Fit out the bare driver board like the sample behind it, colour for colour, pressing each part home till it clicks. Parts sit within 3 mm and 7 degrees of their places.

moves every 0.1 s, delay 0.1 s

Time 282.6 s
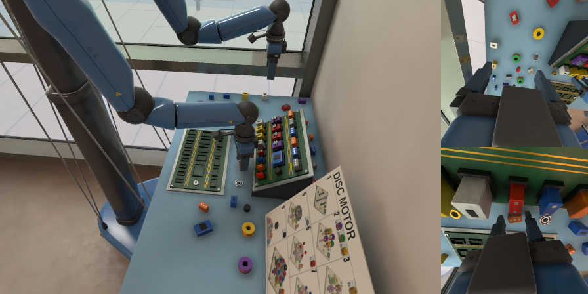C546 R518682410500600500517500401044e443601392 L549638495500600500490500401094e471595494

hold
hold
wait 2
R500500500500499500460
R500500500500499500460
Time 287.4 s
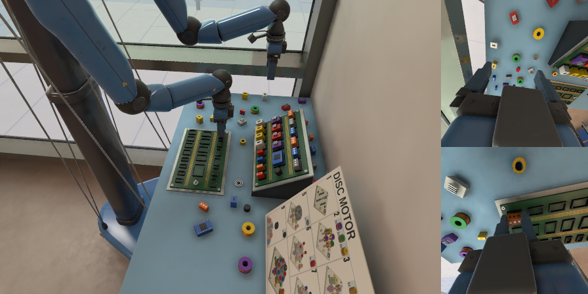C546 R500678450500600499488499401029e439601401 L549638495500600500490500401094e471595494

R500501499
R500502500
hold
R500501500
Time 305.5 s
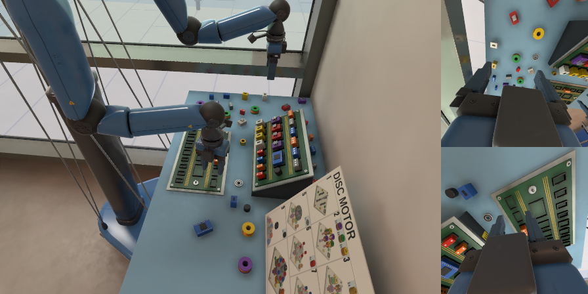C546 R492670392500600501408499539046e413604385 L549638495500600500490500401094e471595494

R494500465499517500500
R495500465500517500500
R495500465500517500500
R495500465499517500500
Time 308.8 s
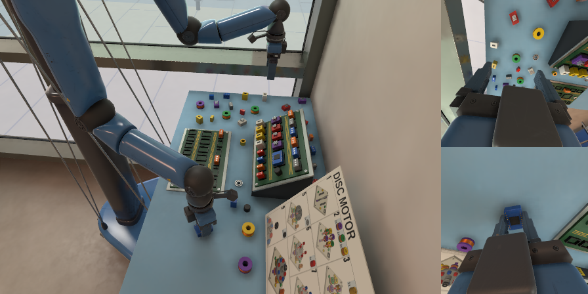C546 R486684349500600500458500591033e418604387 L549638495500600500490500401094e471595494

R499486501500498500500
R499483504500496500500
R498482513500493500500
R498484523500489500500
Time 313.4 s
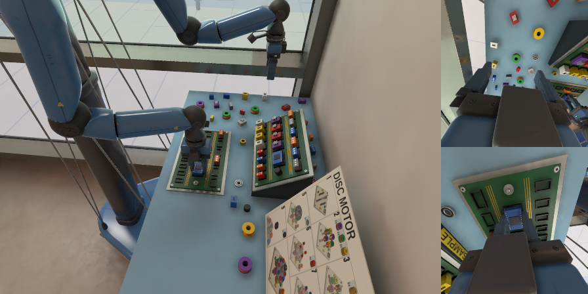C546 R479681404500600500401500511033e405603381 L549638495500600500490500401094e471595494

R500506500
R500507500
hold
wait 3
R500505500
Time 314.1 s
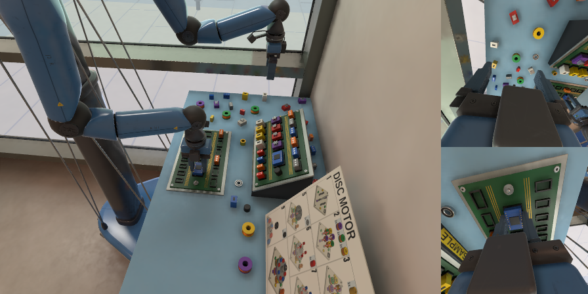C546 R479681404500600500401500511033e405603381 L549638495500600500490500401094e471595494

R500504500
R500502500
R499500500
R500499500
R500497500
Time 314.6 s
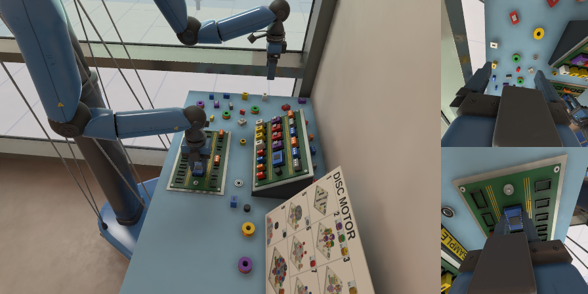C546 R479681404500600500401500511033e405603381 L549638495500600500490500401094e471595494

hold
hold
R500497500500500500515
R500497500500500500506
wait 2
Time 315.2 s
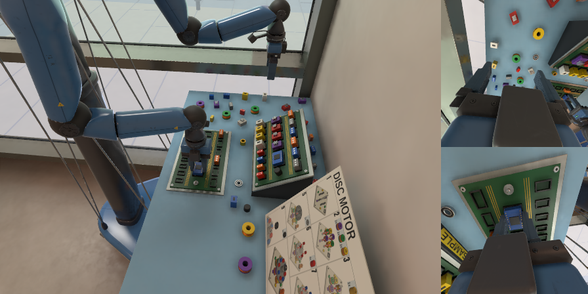C546 R479681404500600500401500511038e405603381 L549638495500600500490500401094e471595494

hold
hold
hold
hold
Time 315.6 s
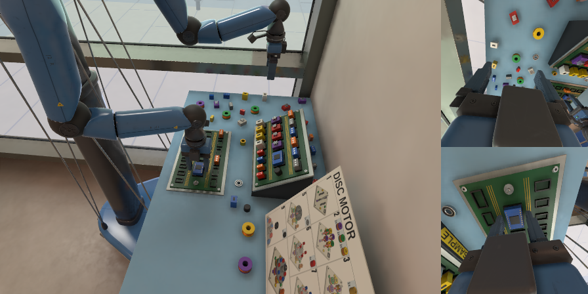C546 R479680404500600500401500511043e405603381 L549638495500600500490500401094e471595494

hold
hold
R500496500
R500491500
R500485500
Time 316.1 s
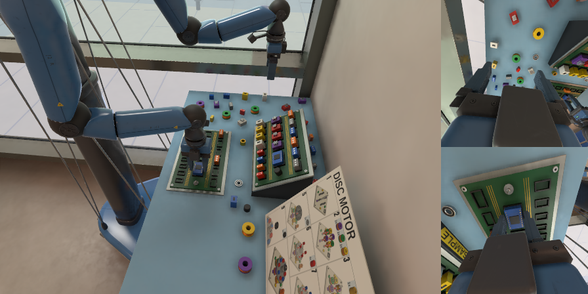C546 R479680404500600500401500511039e405603381 L549638495500600500490500401094e471595494

R501483498500499500500
R507484492500496500500
R515488486500493500500
R522492480500490500500
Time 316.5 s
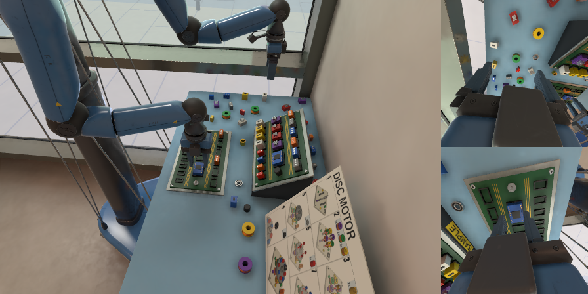C546 R480673403500600500400500509039e404603381 L549638495500600500490500401094e471595494

R525495476500488501500
R527497475500487500500
R528499475499485500500
R528500475499484500500
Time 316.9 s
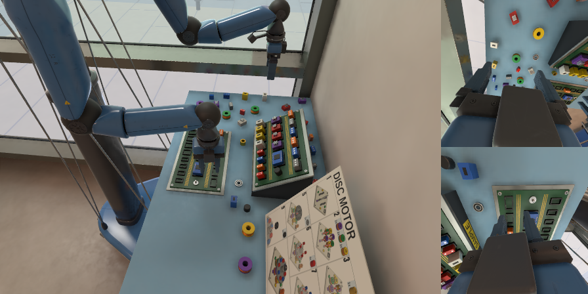C546 R491670393500600501400500491039e412604385 L549638495500600500490500401094e471595494

R528500474500484500500
R527500474500484500500
R526500475499484499500
R525501475499485499500
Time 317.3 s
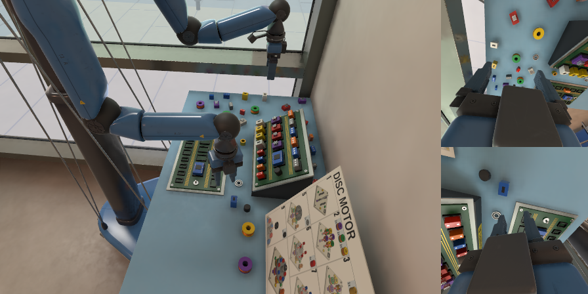C546 R503671382499600501406499467039e424604385 L549638495500600500490500401094e471595494

R523503476500486500500
R521505478500488500500
R520508481499490500500
R516512485499492500500
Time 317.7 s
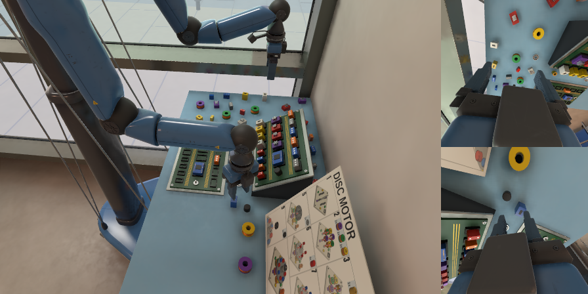C546 R514672371500600500415500448039e436603383 L549638495500600500490500401094e471595494

R512514490500493499500
R507516494500495499500
R504516497500497500500
R501514499500498500500
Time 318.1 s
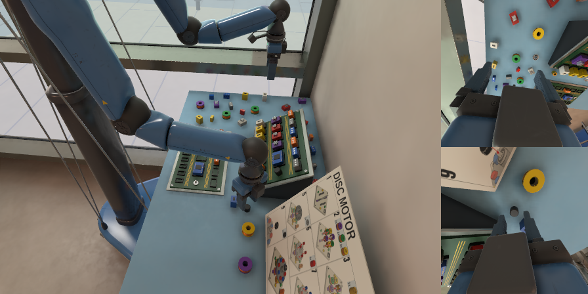C546 R520679366500600500421500439039e443601381 L549638495500600500490500401094e471595494

R500511500
R499509500
R500507500
R500504501
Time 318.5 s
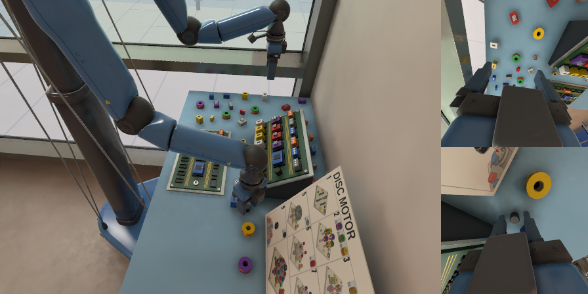C546 R520684366500600500422500438039e445600381 L549638495500600500490500401094e471595494

hold
hold
hold
R500499500500500500461
hold
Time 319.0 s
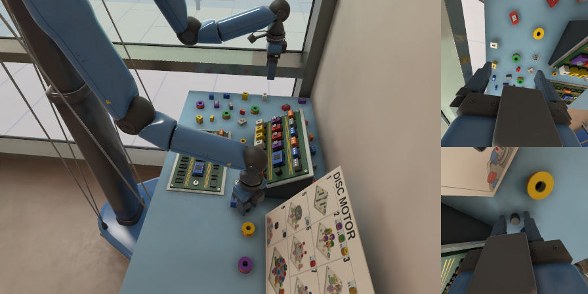C546 R520685366500600500422500438039e446600381 L549638495500600500490500401094e471595494

hold
hold
hold
hold
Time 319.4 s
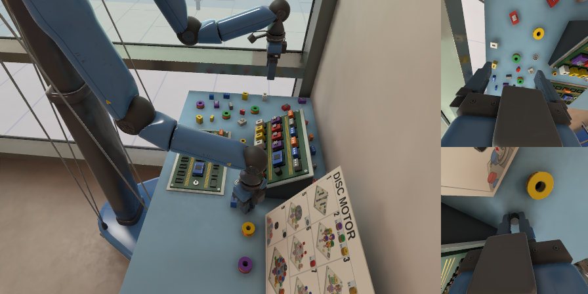C546 R520685366500600500422500438021e446600381 L549638495500600500490500401094e471595494

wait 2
R499496499
R499491499
R499486500500501500500
R498483502500503500500
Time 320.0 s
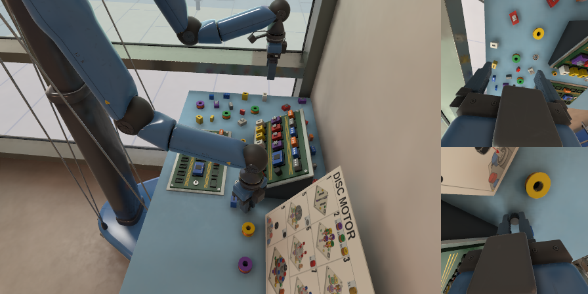C546 R520682366500600500422500438021e445601381 L549638495500600500490500401094e471595494

R492481505500506500500
R485481508500509500500
R477485512500512500500
R472489515500514501500
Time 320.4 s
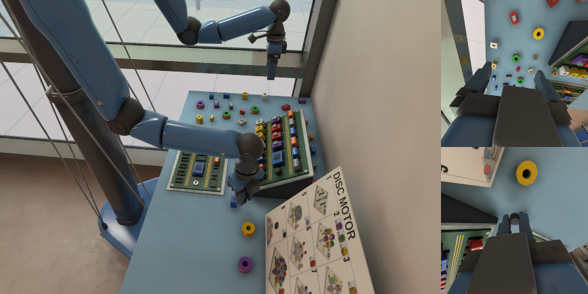C546 R515674369500600500415500447021e439602382 L549638495500600500490500401094e471595494

R470493516500515501500
R471496516500516500500
R472499516500517500500
R472499515500516500500
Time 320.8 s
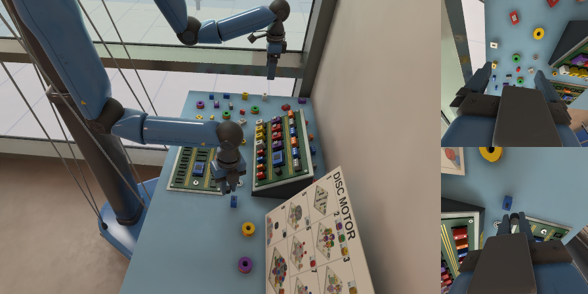C546 R503671376500600499405500468021e425604385 L549638495500600500490500401094e471595494

R473500515501515500500
R474500515501514500500
R475501514500513500500
R476502513500512500500
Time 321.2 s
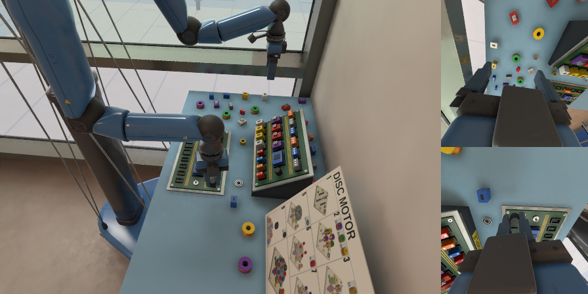C546 R491671382500600500400500490021e413604386 L549638495500600500490500401094e471595494

R479502513500510500500
R480501512500509500500
R482502510501507501500
R484504509501506501500
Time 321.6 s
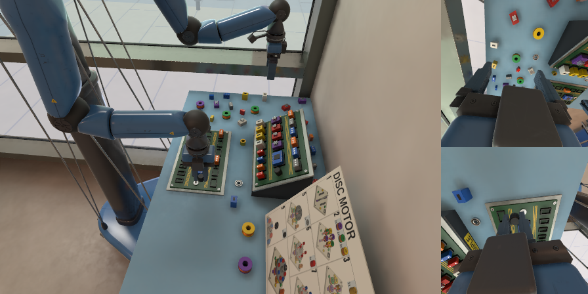C546 R481672387500600499400500506021e403603385 L549638495500600500490500401094e471595494

R489506506500504500500
R494507503
R498507502500501500500
R499507501
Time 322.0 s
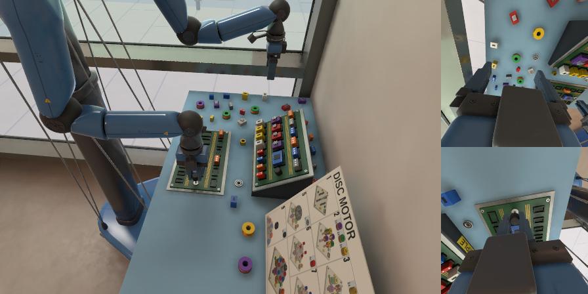C546 R477675390500600500401500511021e399602384 L549638495500600500490500401094e471595494

hold
hold
hold
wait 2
R500502500
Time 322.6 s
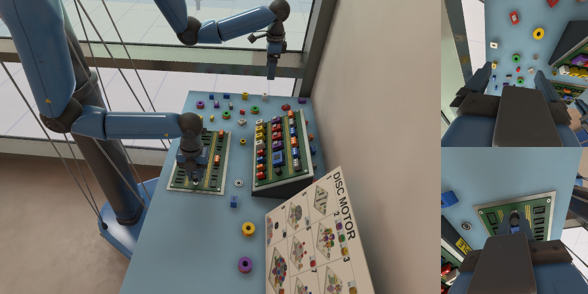C546 R477676390500600500401500511021e399602384 L549638495500600500490500401094e471595494

R500504500
R500504500
R500503500
R500502500
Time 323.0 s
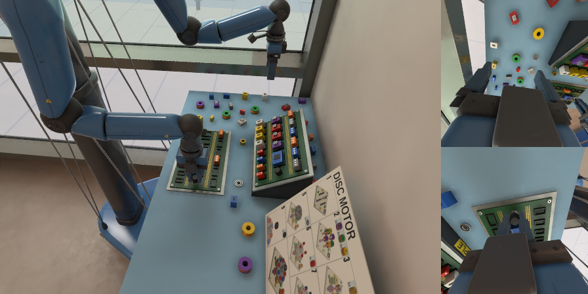C546 R477678390500600500401500511021e399602384 L549638495500600500490500401094e471595494

R500502500
R500503500
R500503500
R500503500
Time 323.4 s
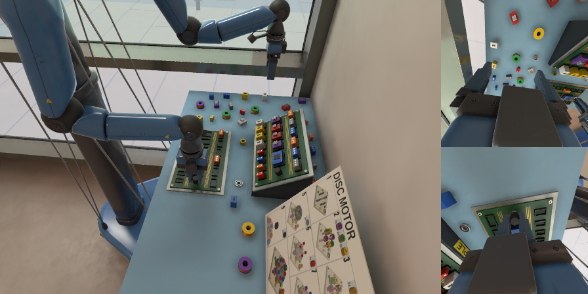C546 R477679390500600500401500511021e400602384 L549638495500600500490500401094e471595494

hold
hold
R500502500
R500503500
R500504500
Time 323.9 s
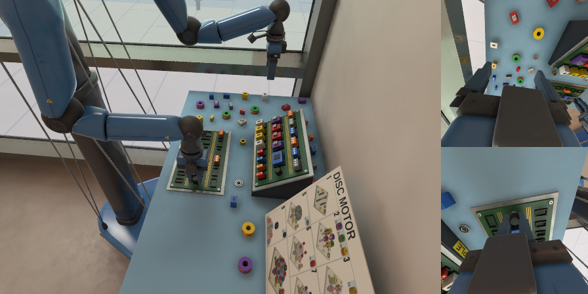C546 R477679390500600500401500511021e400602384 L549638495500600500490500401094e471595494

R500505500
R500505499
R500506499
R500506500
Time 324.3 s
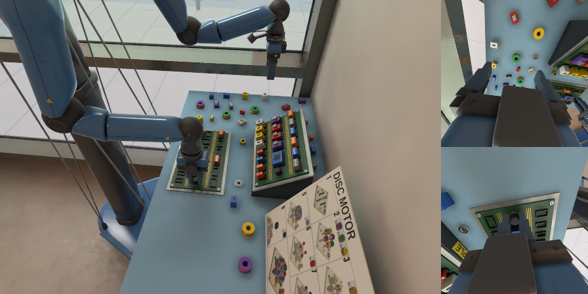C546 R477680390500600500401500511021e400602384 L549638495500600500490500401094e471595494

R500505500
R500506500
R500507500
R500508500
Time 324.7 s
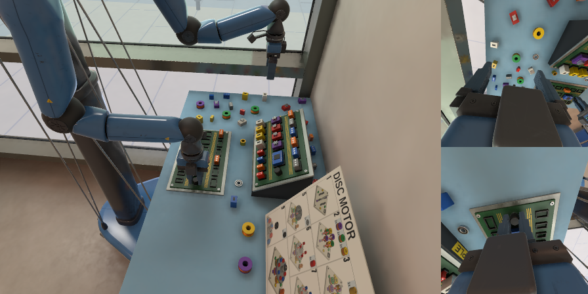C546 R477681390500600500401500511021e400602384 L549638495500600500490500401094e471595494

hold
hold
hold
R499504499
R499502499
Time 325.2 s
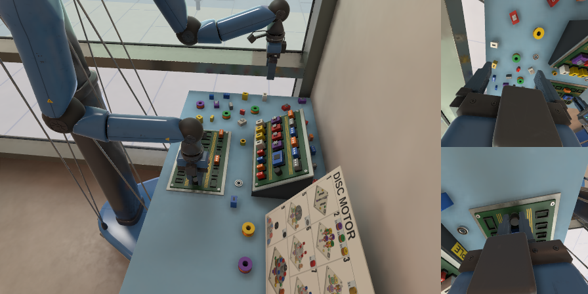C546 R477681390500600500401500511021e401602384 L549638495500600500490500401094e471595494

R499500499
R499498499
R500497499
R500495499
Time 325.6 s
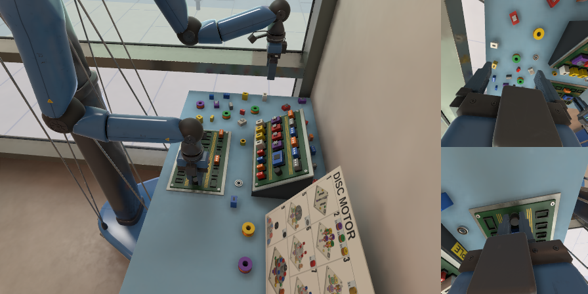C546 R477681390500600500401500511021e400602384 L550638495500600500490500401094e471595494

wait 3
R500498499
R500499499
R500500499
R500501500
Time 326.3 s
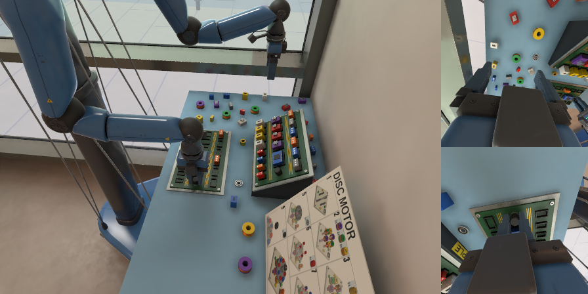C546 R477680390500600500401500511021e400602384 L549638495500600500490500401094e471595494

R500502500
R500503500
R500504499
R500505499
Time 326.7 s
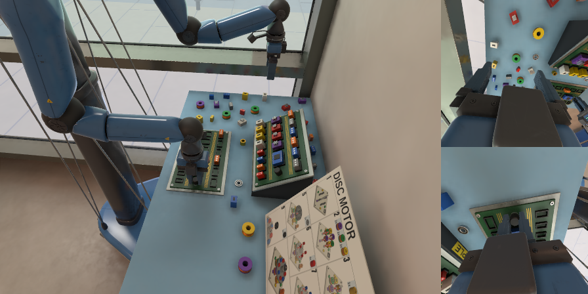C546 R477681390500600500401500511021e400602384 L549638495500600500490500401094e471595494

R499505499
hold
R499505500
hold
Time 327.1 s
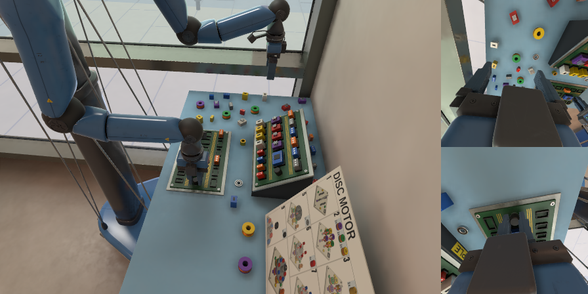C546 R477681390500600500401500511021e400602384 L549638495500600500490500401094e471595494

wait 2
R499504500
R499503500
R499502500
R500500500
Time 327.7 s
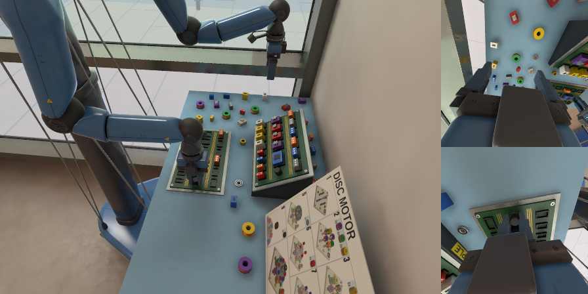C546 R477681390500600500401500511021e400602384 L549638495500600500490500401094e471595494

R500499500
R500498500
R500497500
R499496500
hold
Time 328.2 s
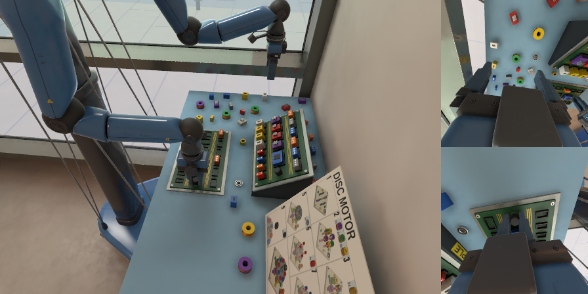C546 R477681390500600500401500511021e400602384 L549638495500600500490500401094e471595494

hold
hold
R499496500
R499495500
R499494500
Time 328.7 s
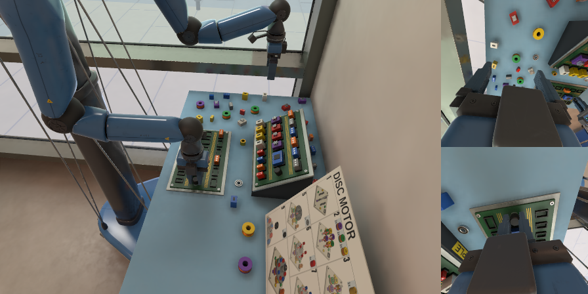C546 R477680390500600500401500511021e400602384 L550638495500600500490500401094e471595494

R499494500
R500496500
R500497500
R499497500
